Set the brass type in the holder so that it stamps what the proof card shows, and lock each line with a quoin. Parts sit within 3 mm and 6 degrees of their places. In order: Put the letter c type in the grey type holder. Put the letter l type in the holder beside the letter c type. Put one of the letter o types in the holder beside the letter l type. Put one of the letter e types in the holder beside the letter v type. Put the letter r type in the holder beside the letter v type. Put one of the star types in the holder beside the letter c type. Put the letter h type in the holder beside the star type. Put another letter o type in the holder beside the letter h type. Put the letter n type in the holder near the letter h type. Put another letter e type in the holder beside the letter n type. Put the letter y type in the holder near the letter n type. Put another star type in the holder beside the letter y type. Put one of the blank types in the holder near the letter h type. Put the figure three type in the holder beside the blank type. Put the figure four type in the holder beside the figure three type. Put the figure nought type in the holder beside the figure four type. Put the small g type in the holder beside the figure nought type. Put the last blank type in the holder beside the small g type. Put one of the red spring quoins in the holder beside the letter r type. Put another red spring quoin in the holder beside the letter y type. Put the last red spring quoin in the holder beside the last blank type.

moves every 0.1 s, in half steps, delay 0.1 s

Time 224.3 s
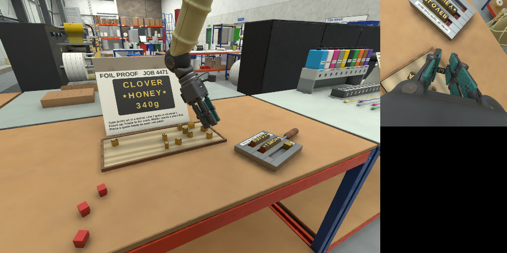C525 R518562396548584475453501412020e535412362

R529490489499528498500
R531490488500530500500e544490513
R532490486498532501500
R532492486498532501500
R532492487500532500500
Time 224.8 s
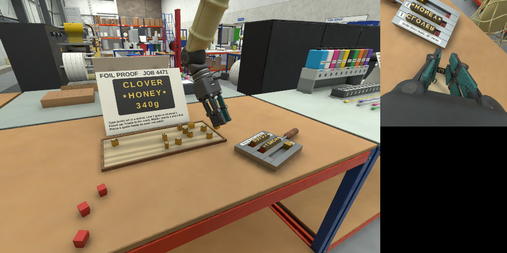C525 R526559392539584462430500428020e546409365

R532492487500534500500
R534492485500534500500
R535494484500534500500
R537496486500536500500
R534494485500536500500
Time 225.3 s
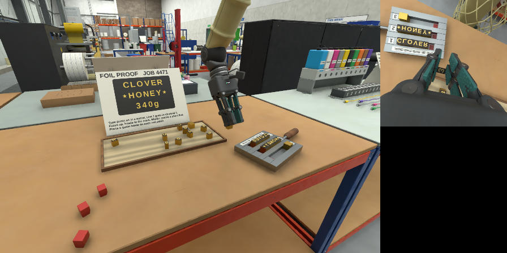C525 R536558388524584452411500455020e558406366

R535494487498536501500
R537496486498536501500
R535498487500536500500
R535498487499536498500
R535498487500536500500
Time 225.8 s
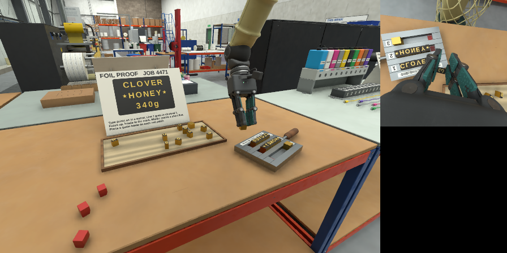C525 R546557385506584446401500488020e572403367

R537500486500536500500
R535500487500536500500
R533500488500534500500
R533502488500534500500
R532504486500534500500
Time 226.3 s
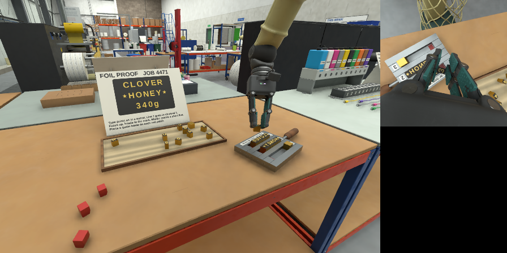C525 R555558382488584447402499522020e587401366

R532504489500532500500
R532504489500532500500
R530504490499530498500
R529506489500530500500
R527506490500528500500
